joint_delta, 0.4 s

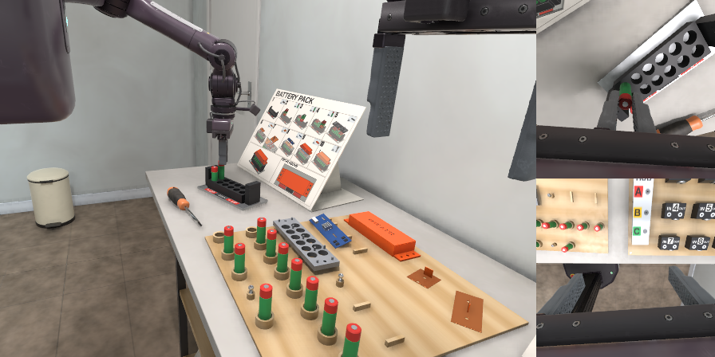R joints 1 127 6 125 -72 33 132, 363 -361 333, 0 0 -100, 0 -100 0, 110. L joints 96 54 -123 81 -63 8 -93, 511 384 90, 0 0 -100, -50 -87 0, 17. Torso joints 840. Base. Camera 118 -520 389, 49 81 -34, 86 -50 5

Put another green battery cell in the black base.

L485493499489513499499483 B500500500
